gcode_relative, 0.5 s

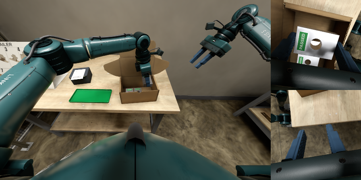R 524 -307 225, -6 49 -87, 100 9 -3, 40. L 505 -67 133, 2 -22 -98, -100 -7 -1, 75. Base. Head 0 47. Camera 109 0 468, 68 0 -73, 0 -100 0

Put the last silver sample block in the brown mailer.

T2 G91 G1 X0.1 Y-4.5 Z-2.0 A-0.3 B0.1 C0.5 S64.8
